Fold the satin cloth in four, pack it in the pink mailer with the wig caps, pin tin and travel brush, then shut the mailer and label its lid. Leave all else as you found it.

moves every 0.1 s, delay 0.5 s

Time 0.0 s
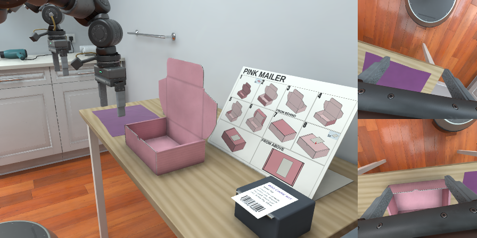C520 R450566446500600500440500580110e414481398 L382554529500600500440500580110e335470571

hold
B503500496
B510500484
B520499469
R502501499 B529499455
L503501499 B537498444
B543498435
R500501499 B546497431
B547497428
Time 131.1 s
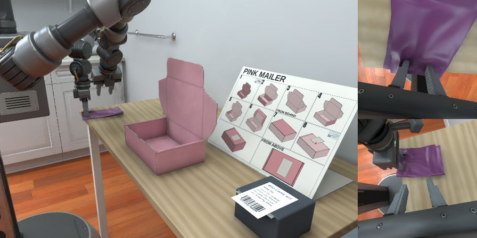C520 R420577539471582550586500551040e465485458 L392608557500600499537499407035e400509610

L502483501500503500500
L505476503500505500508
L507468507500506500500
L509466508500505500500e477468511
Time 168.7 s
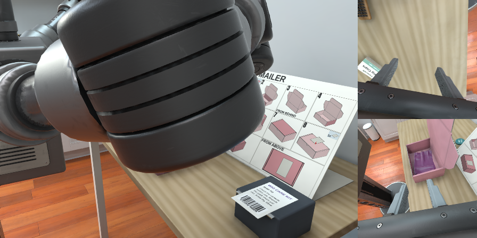C520 R506547401465562570589500545040e498510293 L457577534497600504400497494085e404486550

L529509518502481500504
L530510517502481499500
L530512515502481499500
L531514514503480500500
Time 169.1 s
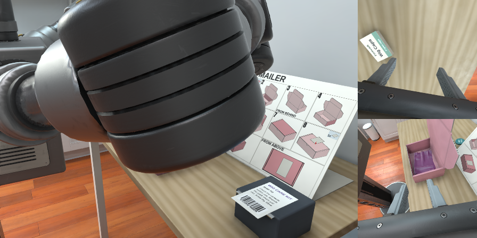C520 R506547401465562570589500545040e498509293 L466579549494600506406496465086e411490550

L532515512502480500500
L534515509502481499500
L532515507502483499500
L521510504502489500503
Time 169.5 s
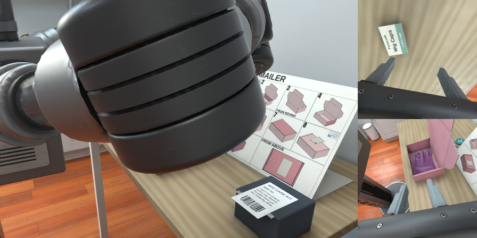C520 R506547401465562570589500545040e498509293 L478583556492599506420497441090e423496546

hold
hold
hold
L500500500500500499496
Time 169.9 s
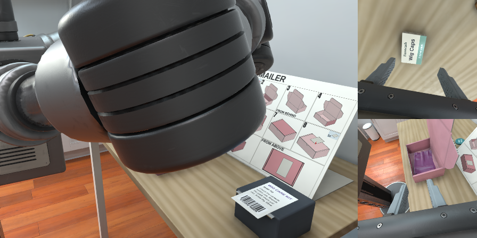C520 R506547401465562570589500545040e498509293 L491589561490599506440499420090e438505538

hold
hold
hold
L499507501
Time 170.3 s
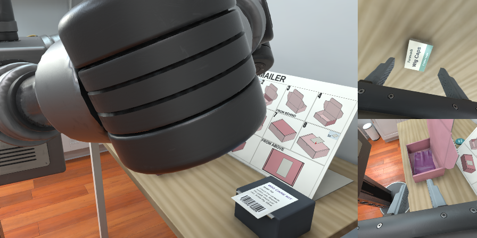C520 R506547401465562570589500545040e498509293 L494591562489599507445500416093e445510533

L499515501500501500496
L498520501
L498519501
L498520501
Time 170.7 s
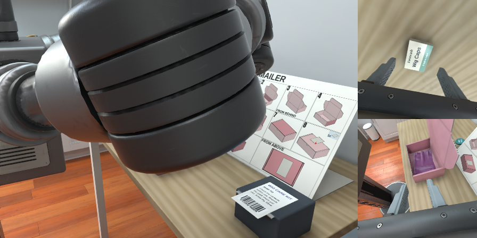C520 R506547401465562570589500545040e498509293 L494591562490599506445500416088e445510533

L499519500500500500496
L499520500
L499518501
L499511501
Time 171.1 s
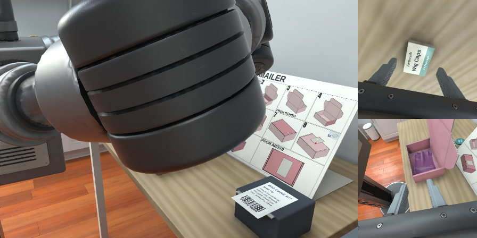C520 R506547401465562570589500545040e498509293 L494597562490599507445500417084e445512535

L499504500
hold
L500500500500501500496
hold
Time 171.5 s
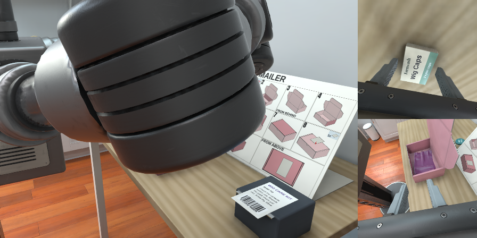C520 R506547401465562570589500545040e498509293 L493606562490599507445500417080e445518537

L499500501500500500496
L499500500500499500496
hold
L500500500500500500496
